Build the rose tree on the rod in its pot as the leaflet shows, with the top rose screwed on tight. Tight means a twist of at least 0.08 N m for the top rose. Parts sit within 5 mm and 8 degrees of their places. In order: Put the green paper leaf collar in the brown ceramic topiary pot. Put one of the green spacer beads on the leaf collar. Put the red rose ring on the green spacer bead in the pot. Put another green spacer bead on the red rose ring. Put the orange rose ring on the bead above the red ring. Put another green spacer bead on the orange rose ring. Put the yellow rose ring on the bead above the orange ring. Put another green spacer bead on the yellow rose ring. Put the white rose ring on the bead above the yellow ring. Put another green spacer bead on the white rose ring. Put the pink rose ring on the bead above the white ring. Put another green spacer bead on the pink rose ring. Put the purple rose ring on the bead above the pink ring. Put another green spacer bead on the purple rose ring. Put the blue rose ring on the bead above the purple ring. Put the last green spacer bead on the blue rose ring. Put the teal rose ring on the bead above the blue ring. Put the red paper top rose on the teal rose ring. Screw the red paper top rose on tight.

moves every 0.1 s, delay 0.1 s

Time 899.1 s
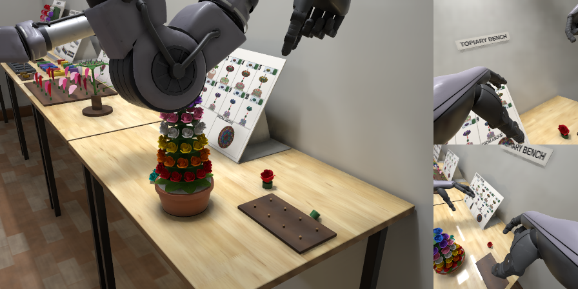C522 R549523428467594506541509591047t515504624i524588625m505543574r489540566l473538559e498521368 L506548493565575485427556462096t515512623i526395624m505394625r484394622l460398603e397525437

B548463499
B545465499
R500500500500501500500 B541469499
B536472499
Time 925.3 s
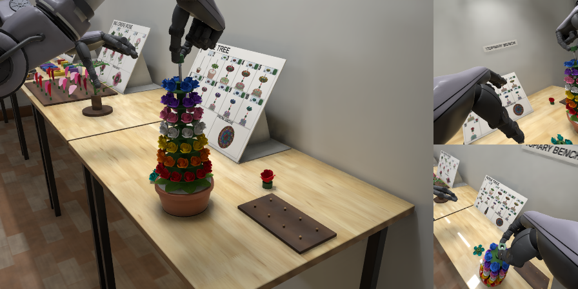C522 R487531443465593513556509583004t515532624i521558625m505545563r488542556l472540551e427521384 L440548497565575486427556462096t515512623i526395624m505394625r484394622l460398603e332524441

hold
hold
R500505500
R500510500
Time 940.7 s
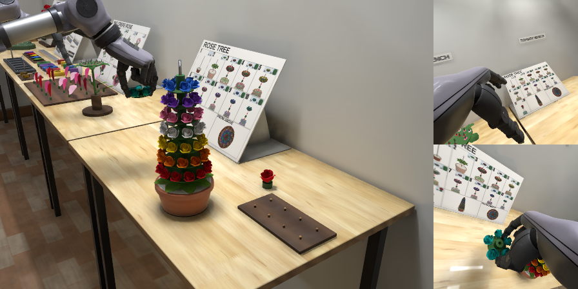C522 R455558489498600505597501525023t515520624i523571625m505545563r488542556l472540551e360526448 L399548564565575485426556462096t515512623i526395624m505394625r484394622l460398603e290525509

R495482508501483501500
R494482508501483501500
R493481510501483501500
R494481511500483501500
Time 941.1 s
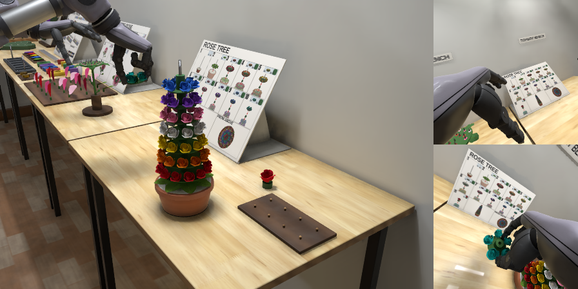C522 R453551493496600505588501547023t515520624i523571625m505545563r488542556l472540551e363525448 L399548564565575485426556462096t515512623i526395624m505394625r484394622l460398603e290525509

R496481512500483500500
R496480513501483500500
R495480513501483501500
R495480513500483501500
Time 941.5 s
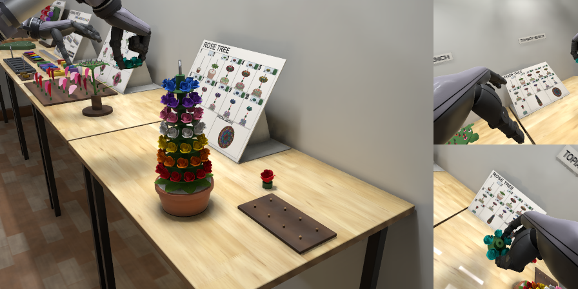C522 R450541499494600504571501571023t515520624i523571625m505545563r488542556l472540551e369525451 L399548564565575485426556462096t515512623i526395624m505394625r484394622l460398603e290524509

R495481512500483501500
R495481513501483501500
R496481513501483500500
R496480512500483500500
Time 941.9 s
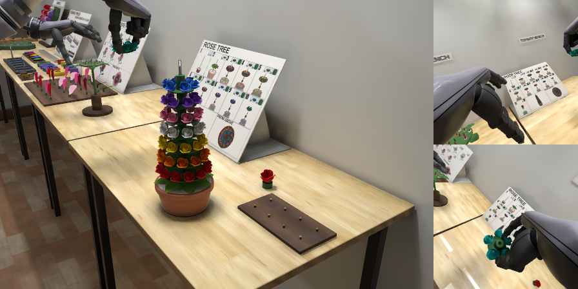C522 R448534504493600503553501585023t515520624i523571625m505545563r488542556l472540551e376523455 L399548564565575485426556462096t515512623i526395624m505394625r484394622l460398603e290524509

R495479512500483501500
R495479513500483501500
R495481512500484501500
R496488508501491500500
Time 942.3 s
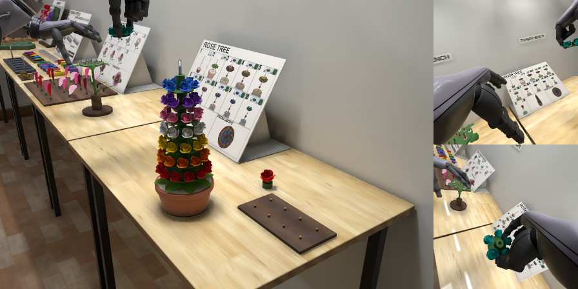C522 R446525509493600501529501596023t515520624i523571625m505545563r488542556l472540551e383519460 L399548564565575485427556462096t515512623i526395624m505394625r484394622l460398603e290524509

R499497502501497500500
hold
R500500500
B500499500
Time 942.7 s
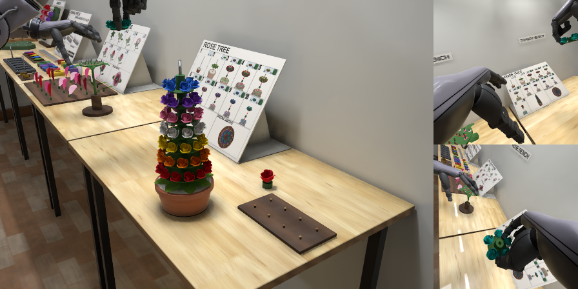C522 R445523510492600501523501597023t515520624i523571625m505545563r488542556l472540551e384519461 L399548564565575485426556462096t515512623i526395624m505394625r484394622l460398603e290524509

B500494500
B499484500
B499473500
B499463499
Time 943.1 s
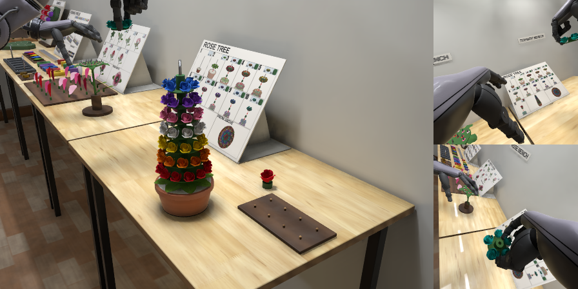C522 R448523505492600501523501597023t515520624i523571625m505545563r488542556l472540551e387519455 L402548559565575485426556462096t515512623i526395624m505394625r484394622l460398603e294525504

B499453499
B498446499
B498440499
B497437499
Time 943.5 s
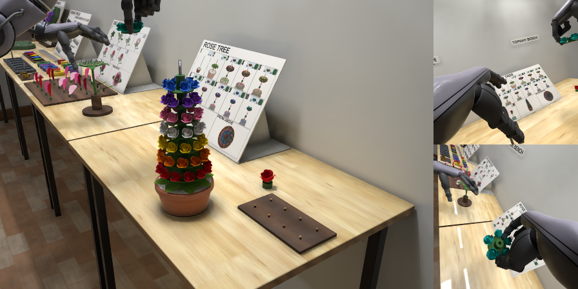C522 R461523485492600501524501597023t515520624i523571625m505545563r488542556l472540551e400519436 L415548539565575485426556463096t515512623i526395624m505394625r484394622l460398603e306525484

B497434499
B498435499
R500500500 B498437499
B498443500
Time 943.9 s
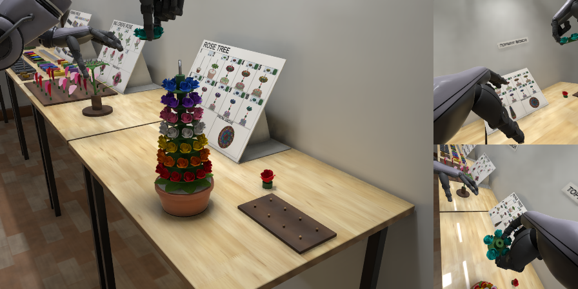C522 R477523460492600501524501597023t515520624i523571625m505545563r488542556l472540551e415519411 L431548514565575485426556463096t515512623i526395624m505394625r484394622l460398603e322525460

B498449500
B499456499
B499465499
B499475500
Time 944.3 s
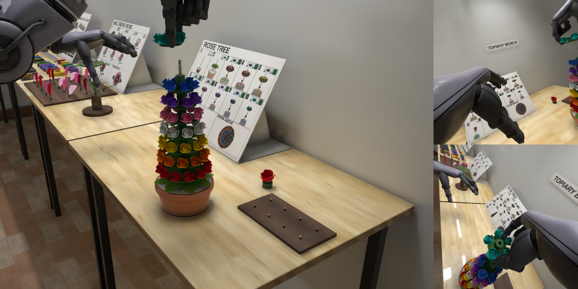C522 R487523444492600501524501597023t515520624i523571625m505545563r488542556l472540551e426519394 L441548498565575485426556463096t515512623i526395624m505394625r484394622l460398603e333524443

B499486500
hold
hold
hold
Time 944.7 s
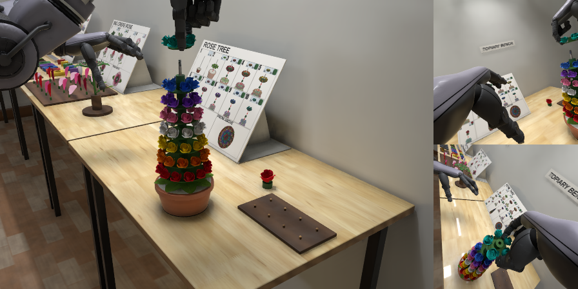C522 R489523440492600501524500597023t515520624i523571625m505545563r488542556l472540551e428519391 L443548494565575485426556463096t515512623i526395624m505394625r484394622l460398603e334524440

hold
hold
hold
R500503503499500501500
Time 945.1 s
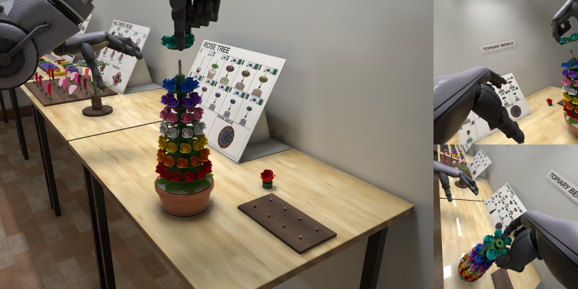C522 R489523441492600501524501597023t515520624i523571625m505545563r488542556l472540551e428519391 L443548495565575485426556463096t515512623i526395624m505394625r484394622l460398603e334524440

R500506505498500502500
R500507506497500503500
R501508504
R501508502499500501500
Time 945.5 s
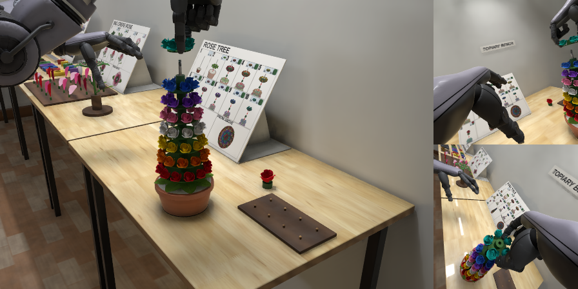C522 R489526443489599498524505597023t515520624i523571625m505545563r488542556l472540551e428518394 L443548495565575485426556463096t515512623i526395624m505394625r484394622l460398603e334524440

R500507500
hold
hold
hold
